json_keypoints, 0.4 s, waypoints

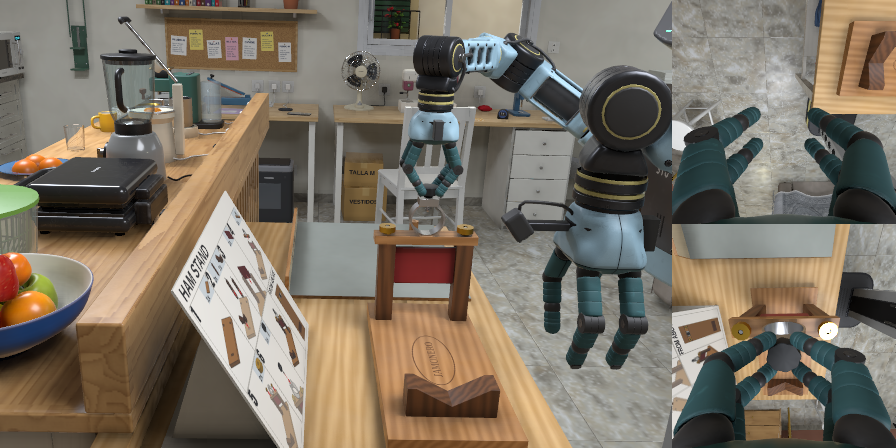R 479 -62 284, 0 0 -100, -100 -2 0, 12, tips 19 -15 130, 19 14 130, -19 16 131, -19 -15 130. L 401 468 281, 0 0 -100, 2 -100 0, 46, tips 19 31 131, 19 -31 131, -19 -31 131, -19 31 131. Base. Camera 646 1018 573, -1 -95 -32, -100 0 3
{"right": {"points": [479.1, -61.9, 404.3, 495.0, -61.8, 284.2, 462.5, -62.5, 284.3], "thumb": [18.9, -15.0, 130.3], "index": [18.6, 13.7, 129.9], "middle": [-18.6, 15.8, 130.5], "ring": [-18.6, -15.1, 130.4]}, "left": {"points": [400.5, 468.6, 401.0, 401.7, 435.4, 281.0, 400.3, 501.3, 280.9], "thumb": [18.6, 31.0, 130.8], "index": [18.6, -31.1, 131.3], "middle": [-18.6, -31.0, 130.9], "ring": [-18.6, 30.8, 130.9]}, "base": [0.0, 0.0, 0.000]}

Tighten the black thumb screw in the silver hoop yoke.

{"right": {"points": [478.7, -61.9, 405.8, 508.5, -61.7, 285.7, 448.1, -62.6, 285.9], "thumb": [18.9, -27.0, 130.3], "index": [18.6, 29.5, 131.0], "middle": [-18.6, 28.9, 130.6], "ring": [-18.6, -28.1, 130.4]}, "left": {"points": [400.2, 468.6, 401.1, 401.4, 435.6, 281.1, 400.0, 501.3, 281.1], "thumb": [18.6, 31.1, 130.7], "index": [18.6, -31.2, 131.2], "middle": [-18.6, -31.2, 130.8]}, "base": [-0.1, 0.0, 0.000]}
